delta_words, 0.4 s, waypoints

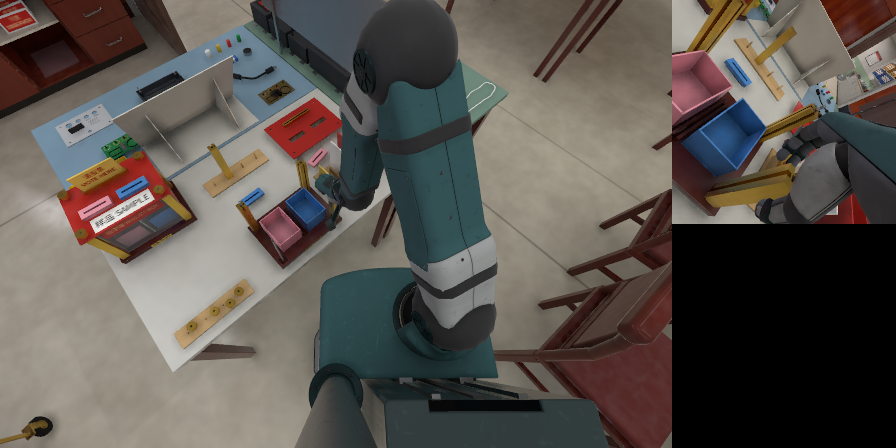R -11 754 422, 15 98 15, -67 -1 74, 49, tips 15 15 124, 21 79 125, 4 79 125. Base. Head 0 66. Camera 1717, 0 91 41, 100 0 0

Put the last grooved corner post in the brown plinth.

R left 9 up 66 away 8 tipaway 0 open 2t500499500i500502500m500501500 B500500500
